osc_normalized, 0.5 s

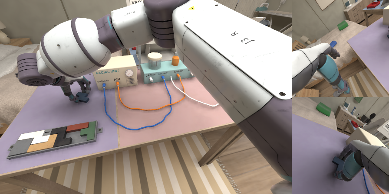R 791 178 822, 2 -1 -100, 86 -51 2, 50, tips 21 23 153, 30 93 154, 6 93 154. L 721 570 983, 2 0 -100, -100 9 -2, 119, tips 21 14 152, 30 -128 154, 6 -130 155. Camera 257 -24 1234, 70 -21 -69, -29 -96 0

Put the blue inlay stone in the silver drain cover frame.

[0.000, 0.001, 0.073, 0.000, 0.000, 0.000, 0.41, 0.000, 0.000, 0.000, 0.000, 0.000, 0.000, 0.000, 0.000, 0.000, 0.000, 0.000, 0.000, 0.000, 0.000, 0.000, -0.99, 0.000, 0.000, 0.000, 0.000, 0.000, 0.000, 0.000, 0.000, 0.000]
